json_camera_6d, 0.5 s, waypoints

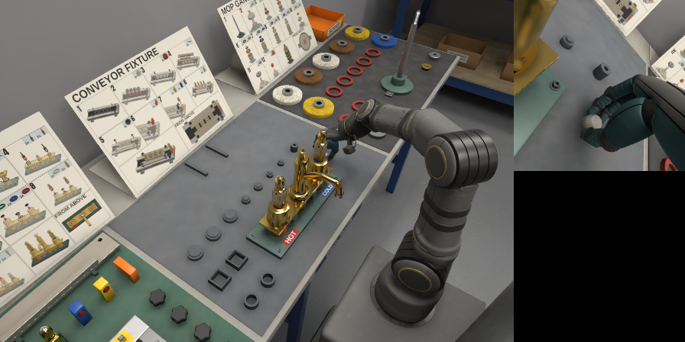R 192 -45 1102, 1 69 72, -75 -47 46, 14, tips 13 26 104, 20 52 105, 5 53 105. Base. Camera 779, -1 -69 -72
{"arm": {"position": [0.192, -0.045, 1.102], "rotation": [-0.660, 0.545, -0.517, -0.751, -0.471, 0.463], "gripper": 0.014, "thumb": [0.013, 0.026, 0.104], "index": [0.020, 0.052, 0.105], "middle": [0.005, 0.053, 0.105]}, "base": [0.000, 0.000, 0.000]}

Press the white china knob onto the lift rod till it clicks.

{"arm": {"position": [0.189, -0.061, 1.079], "rotation": [-0.660, 0.546, -0.517, -0.751, -0.471, 0.462], "gripper": 0.001, "thumb": [0.014, 0.043, 0.098], "index": [0.018, 0.043, 0.103], "middle": [0.004, 0.044, 0.102]}, "base": [0.000, 0.000, 0.000]}
